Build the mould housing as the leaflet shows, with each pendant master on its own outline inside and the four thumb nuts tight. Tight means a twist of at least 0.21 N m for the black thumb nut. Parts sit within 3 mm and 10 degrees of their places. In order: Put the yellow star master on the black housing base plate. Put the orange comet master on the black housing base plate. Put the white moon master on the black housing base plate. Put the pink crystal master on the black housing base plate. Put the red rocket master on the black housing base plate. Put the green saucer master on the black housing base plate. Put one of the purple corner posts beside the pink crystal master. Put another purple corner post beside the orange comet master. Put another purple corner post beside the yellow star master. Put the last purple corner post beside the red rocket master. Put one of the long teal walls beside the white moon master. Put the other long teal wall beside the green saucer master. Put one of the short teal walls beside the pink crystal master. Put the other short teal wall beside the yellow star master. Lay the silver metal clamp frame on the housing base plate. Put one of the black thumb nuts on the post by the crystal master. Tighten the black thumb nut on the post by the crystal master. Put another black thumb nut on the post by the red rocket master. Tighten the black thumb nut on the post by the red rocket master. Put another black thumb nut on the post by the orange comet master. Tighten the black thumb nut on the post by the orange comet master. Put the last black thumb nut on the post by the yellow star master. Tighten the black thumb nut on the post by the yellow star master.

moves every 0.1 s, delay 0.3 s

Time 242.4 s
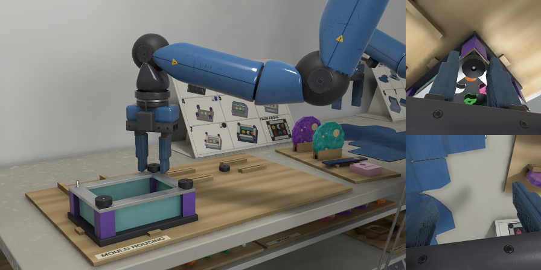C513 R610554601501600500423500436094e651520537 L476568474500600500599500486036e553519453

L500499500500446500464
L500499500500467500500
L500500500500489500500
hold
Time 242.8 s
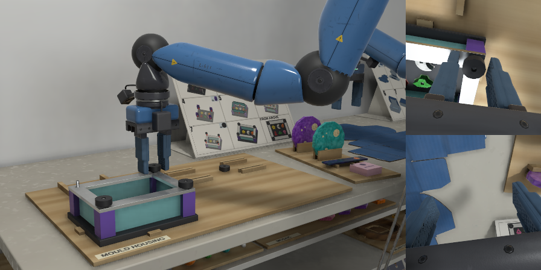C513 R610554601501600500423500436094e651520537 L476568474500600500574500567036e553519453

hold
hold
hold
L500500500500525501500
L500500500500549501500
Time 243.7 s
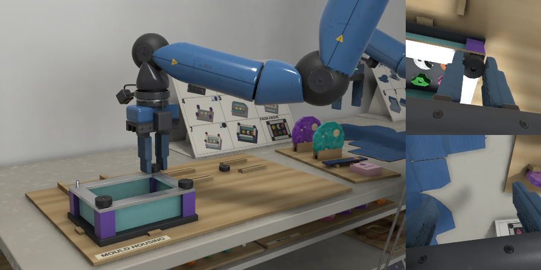C513 R610554601501600500423500436094e651520537 L476568474500600500585500553026e553519453

L500500499500558500500
L500500499500558500500
L500500499500558500500
L500501499500558500500
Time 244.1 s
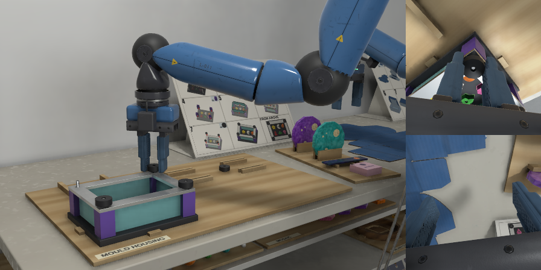C513 R610555602501600500423500436094e651520537 L477568474500600500595500468026e553519453

L500501499500558500500
L499501499500558500500
L499501499500558500500
L499500499500558500500
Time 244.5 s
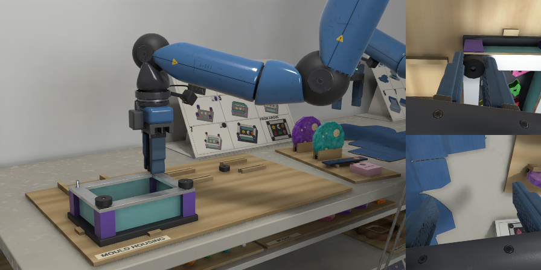C513 R610555601501600500423500436094e651520537 L476568473500600500535500406026e553519453

L500500500500558500500
L500500500500558500500
L500500500500558500500
L500500500500558500500
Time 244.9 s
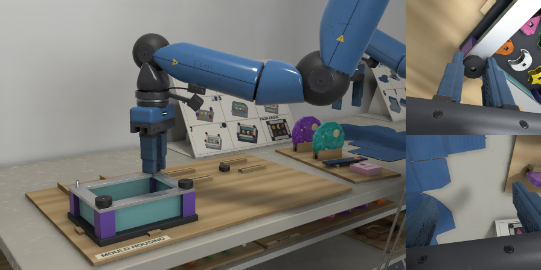C513 R610555601501600500423500436094e651520537 L476568473500600500450500413026e553519453

L500500500500559500500
L500501500500559500500
L500501500500558500500
L500501500500558500500
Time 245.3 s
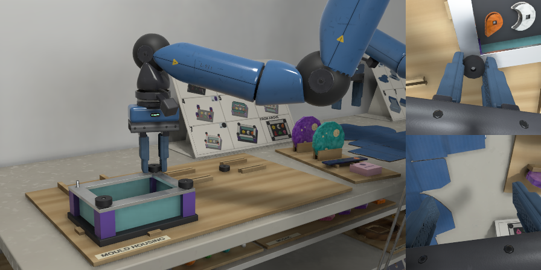C513 R610554601501600500423500436094e651520537 L476568473500600500401500484026e553519453

L500501500500558500500
L500501500500558500500
L500501500500558500500
L500501500500554500515
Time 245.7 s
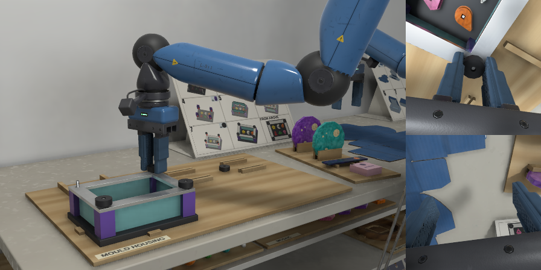C513 R610554601501600500423500436094e651520537 L476568474500600500425500567026e553519453

L500501500500533500510
L500501499500512500500
hold
L500500500500496500500
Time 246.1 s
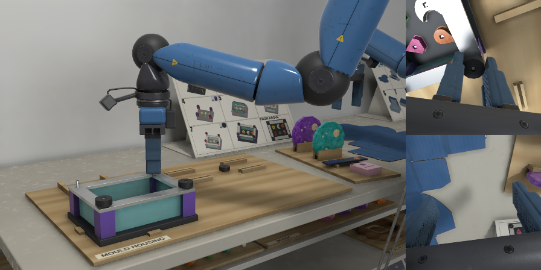C513 R610554601501600500423500436094e651520537 L476568474500600500497500600026e553519453

L500499500500475500500
L500499500500453500500
L500499500500444500500
L500499500500442500500
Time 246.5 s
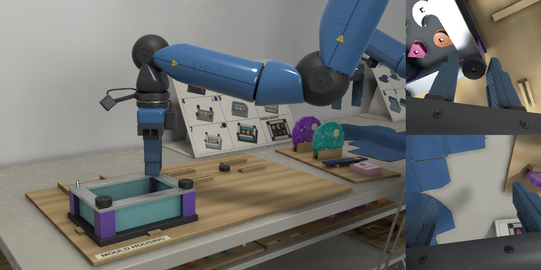C513 R610554601501600500423500436094e651520537 L476568474500600500494500600036e553519453

L500499500500442500500
L500500500500442500500
L500500500500442500500
L501500500500442500500
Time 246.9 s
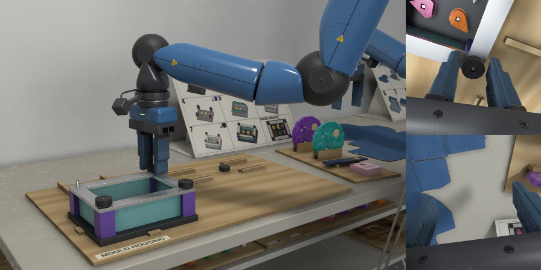C513 R610554601501600500423500436094e651520537 L476568474500600500421500562036e553519453

L501499500500442500500
L500499500500442500500
L500500500500442500500
L500500500500442500500
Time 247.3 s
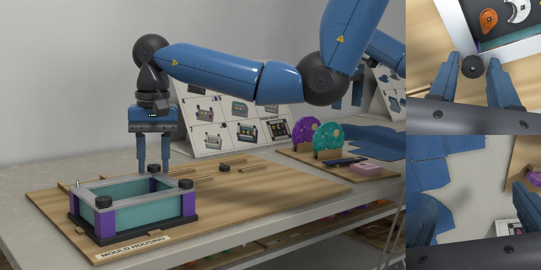C513 R610554601501600500423500436094e651520537 L476568473500600500402500478036e553519453

L500500500500442500500
L500499500501442500500
L500499500501442500500
L500500500500442500500
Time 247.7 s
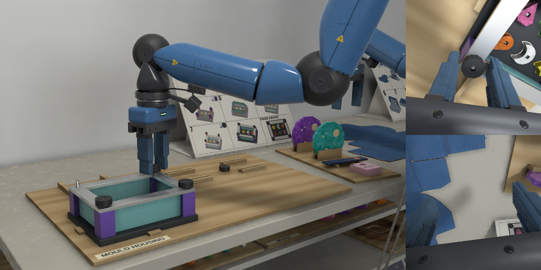C513 R610554601501600500423500436094e651520537 L476568473500600500455500411036e553519453

L500500500500442500500
L500500500500442500500
L500500499500442500500
L500500499500442500500
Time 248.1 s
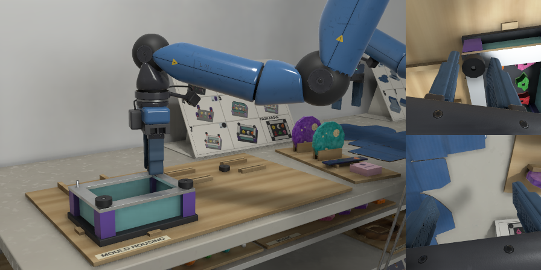C513 R610554601501600500423500436094e651520537 L476568473500600500541500409036e553519453

L500499500500442500500
L500499500500442500500
L500500500500442500500
L500500500500442500500
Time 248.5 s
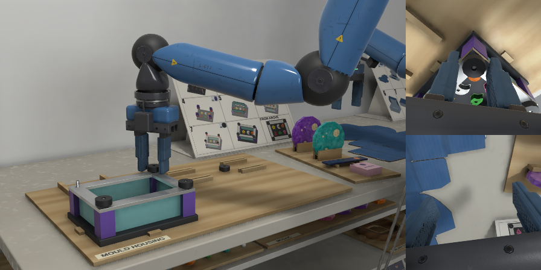C513 R610554601501600500423500436094e651520537 L476568473500600500597500474036e553519453

L500500500500442501500
L501500500500446501464
L501500500500466500500
hold
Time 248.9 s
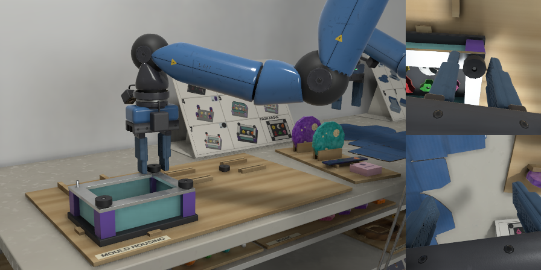C513 R610554601501600500423500436094e651520537 L476568474500600500581500558036e552519453

hold
hold
hold
hold
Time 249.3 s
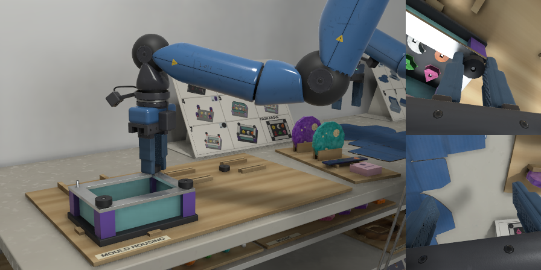C513 R610554601501600500423500436094e651520537 L476568474500600500551500586027e553519453

hold
L500500500500524500500
L500500500500549500500
L500500499500558500500
L500500499500558500500
L500500499500558500500
L500500499500558500500
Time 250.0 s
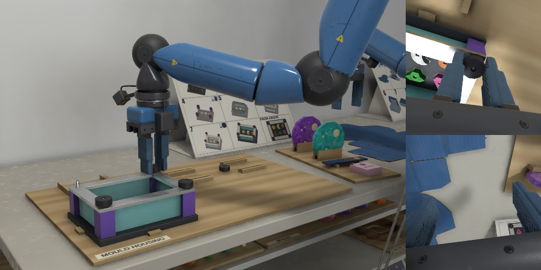C513 R610554601501600500423500436094e651520537 L476568474500600500578500562026e553519453

L499500499500558500500
L499500499500558500500
L499500500500558500500
L499500500500558500500
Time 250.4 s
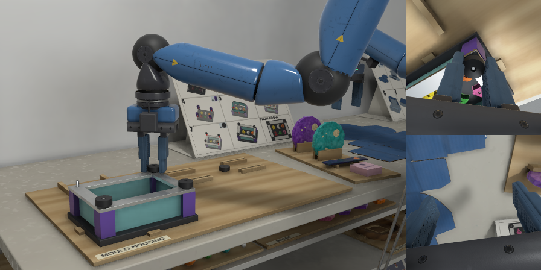C513 R610555602501600500423500436094e651520537 L476568474500600500598500478026e553519453

L499500500500558500500
L499500500500558500500
L499500500500558500500
L499500500500558500500
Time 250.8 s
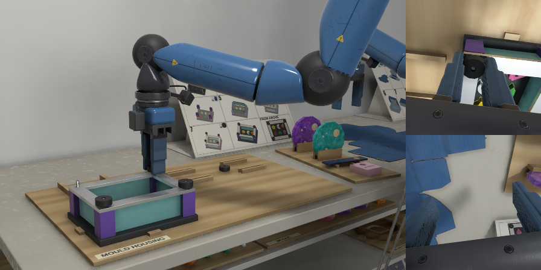C513 R610554601501600500423500436094e651520537 L476568473500600500545500411026e553519453

L499500500500558500500
L499500500500558500500
L499500500500558500500
L499500501500559500500
